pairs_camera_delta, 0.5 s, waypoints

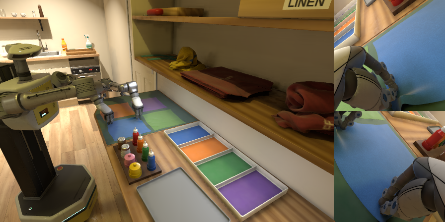R -411 81 1309, -2 89 46, 83 27 -49, 0, tips 18 48 135, 26 59 136, 7 52 136, -11 44 71. L -225 42 1392, -2 89 46, -54 -39 74, 0, tips 20 -56 130, 26 -64 134, 5 -43 129, -11 -46 61. Base. Camera 699, 2 -89 -46

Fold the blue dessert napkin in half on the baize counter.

R: position x=+0 y=-2 z=-1 thumb thumb_x=+0 thumb_y=+0 thumb_z=-1 index index_x=-1 index_y=-4 index_z=-1 middle middle_x=+0 middle_y=+1 middle_z=+0 ring ring_x=+0 ring_y=+0 ring_z=-3 | L: position x=+1 y=-2 z=-1 thumb thumb_x=+0 thumb_y=-11 thumb_z=-5 index index_x=-2 index_y=+9 index_z=-3 middle middle_x=+0 middle_y=-1 middle_z=+0 ring ring_x=+0 ring_y=+0 ring_z=+0 | base forward=+0 left=+0 turn_left=+0.0
